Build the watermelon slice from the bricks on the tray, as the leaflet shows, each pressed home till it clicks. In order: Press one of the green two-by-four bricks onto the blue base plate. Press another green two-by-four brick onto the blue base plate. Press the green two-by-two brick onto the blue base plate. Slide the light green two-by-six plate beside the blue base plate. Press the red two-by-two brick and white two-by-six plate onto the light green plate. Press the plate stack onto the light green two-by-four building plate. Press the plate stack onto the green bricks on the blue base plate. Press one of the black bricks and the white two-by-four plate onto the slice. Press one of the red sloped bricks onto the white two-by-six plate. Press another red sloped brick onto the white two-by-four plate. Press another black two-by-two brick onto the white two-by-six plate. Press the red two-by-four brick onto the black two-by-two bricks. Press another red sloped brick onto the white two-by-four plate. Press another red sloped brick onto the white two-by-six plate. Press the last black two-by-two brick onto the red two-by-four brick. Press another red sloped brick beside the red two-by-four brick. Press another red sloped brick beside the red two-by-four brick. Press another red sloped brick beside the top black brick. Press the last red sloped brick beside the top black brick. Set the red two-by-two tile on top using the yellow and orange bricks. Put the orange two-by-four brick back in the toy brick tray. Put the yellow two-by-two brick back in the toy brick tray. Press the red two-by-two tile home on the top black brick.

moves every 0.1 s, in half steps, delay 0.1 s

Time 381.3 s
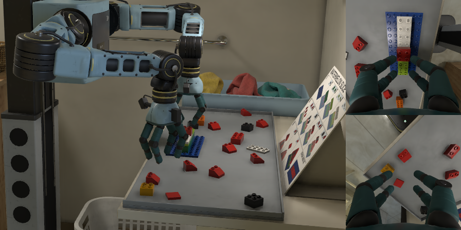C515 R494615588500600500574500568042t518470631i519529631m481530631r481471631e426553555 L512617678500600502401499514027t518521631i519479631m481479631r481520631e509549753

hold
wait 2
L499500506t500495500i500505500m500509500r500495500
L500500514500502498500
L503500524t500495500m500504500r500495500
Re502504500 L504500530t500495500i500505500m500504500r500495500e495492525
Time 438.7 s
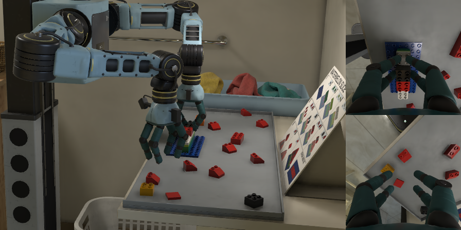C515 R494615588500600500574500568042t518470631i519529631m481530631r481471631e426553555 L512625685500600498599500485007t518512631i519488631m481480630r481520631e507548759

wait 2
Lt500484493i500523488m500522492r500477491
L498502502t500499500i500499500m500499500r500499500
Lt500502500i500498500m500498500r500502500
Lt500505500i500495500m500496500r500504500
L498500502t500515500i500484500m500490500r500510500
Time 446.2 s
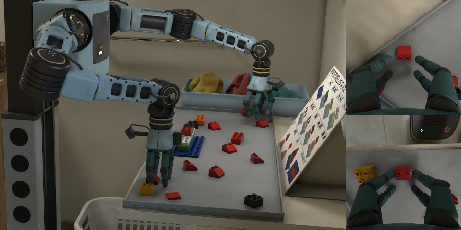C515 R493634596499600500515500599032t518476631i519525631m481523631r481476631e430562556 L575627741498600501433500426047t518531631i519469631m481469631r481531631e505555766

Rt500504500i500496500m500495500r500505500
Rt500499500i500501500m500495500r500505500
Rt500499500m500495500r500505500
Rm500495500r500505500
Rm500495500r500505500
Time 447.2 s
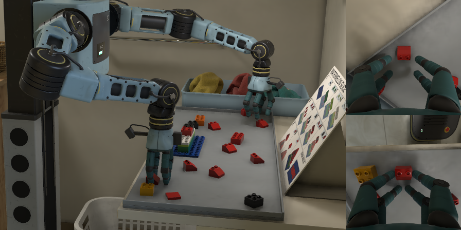C515 R493634596499600500515500599031t518477631i519525631m481510631r481490631e430562556 L575627741498600501433500426047t518531631i519469631m481469631r481531631e505555766

Rm500495500r500505500
Rt500507498i500489497m500491495r500510495
Rt500505500i500496500m500497500r500503500
Rt500501500i500499500m500498499r500503499
R498498500t500511497i500483495m500482491r500518491
R498494500t500521491i500467485m500468478r500532478
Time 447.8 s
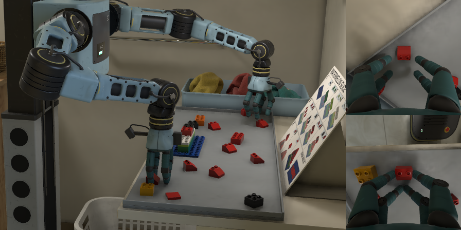C515 R493634596499600500515500599029t518479631i519524631m481507631r481493632e430562556 L575627741498600501433500426047t518531631i519469631m481469631r481531631e505555766

R498488502t500528486i500459476m500461468r500539467
R498482502r500538468
R498476502i500459476r500539468
R498470500i500459475m500462468
R498466500
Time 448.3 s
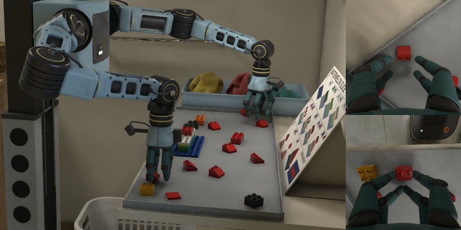C515 R493632596499600500515500599025t518481630i519522631m481505631r481495631e429561556 L575627741498600501433500426047t518531631i519469631m481469631r481531631e505555766

R498464500
R498470500
hold
R498492502
hold
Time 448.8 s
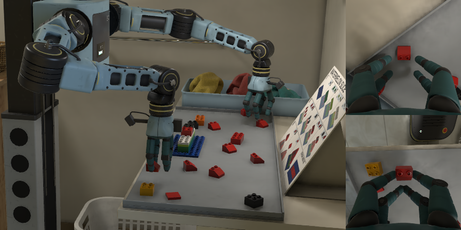C515 R493626596500600500515500599025t518481630i519522631m481505631r481496631e429559556 L575627741498600501433500426047t518531631i519469631m481469631r481531631e505555766

hold
hold
Rt500524490m500493495r500507495
Rm500508500r500493499
hold
Rm500509500r500492500
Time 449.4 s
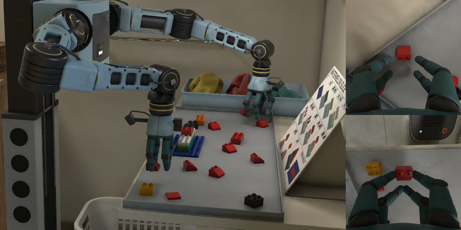C515 R493625596499600500515500599025t518481630i519522631m481506630r481494631e429559556 L575627741498600501433500426047t518531631i519469631m481469631r481531631e505555766

Rt500525489m500510501r500489501
Rm500511501r500489501
Rm500512501r500488501
hold
hold
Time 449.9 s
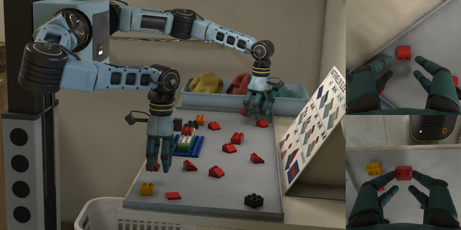C515 R493625596499600500515500599025t518481630i519521630m481520631r481480631e429559556 L575627741498600501433500426047t518531631i519469631m481469631r481531631e505555766

hold
hold
R501492508500508500500
R503484520500516500500
R507474535500530500500
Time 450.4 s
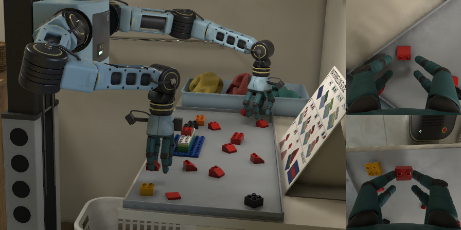C515 R493625597499600500517500598025t518481630i519521630m481526632r481475631e429559556 L575627741498600501433500426047t518531631i519469631m481469631r481531631e505555766

R510468547500540500500
R512470557500546500500
R514474561502548500500
R514480563502548498500
R514486563502548498500e554542523
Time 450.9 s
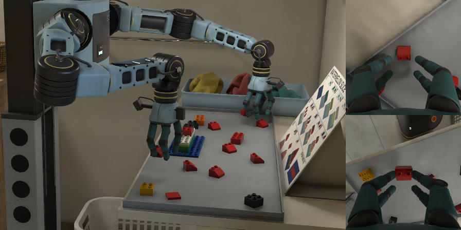C515 R495619607499600500545500589025t518481630i519521630m481526632r481475631e436566558 L575627741498600501433500426047t518531631i519469631m481469631r481531631e505555766

R513490565500548500500
R512490563500550500500
R512490563502550500500
R512490563502548500500
R514490563502548500500
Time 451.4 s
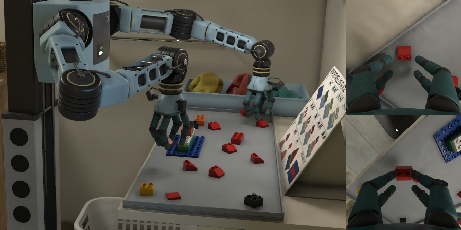C515 R498617620500600501574500568025t518481630i519521630m481526632r481475631e447575563 L575627741498600501433500426047t518531631i519469631m481469631r481531631e505555766

R515492565502548498500e558524539 L498498500
R517496564502550498500e559508535 Le503494494
R515498565502550498500e559496533
R515498565502550500500e557494535
R514500563502548500500e555492537
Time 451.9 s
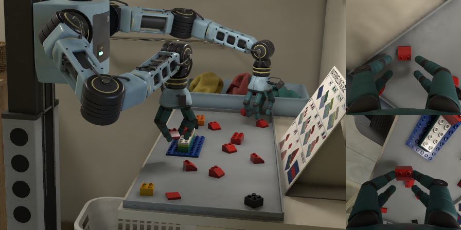C515 R502616634501600501593499537025t518481630i519521630m481526632r481475631e459579571 L575627741499600501433500426047t518531631i519469631m481469631r481531631e505555766

R514500563502548500500e554492539
R514502563502548498500e552490540
R512506563502550498500
R512514559502548498500
R508522547502542500500
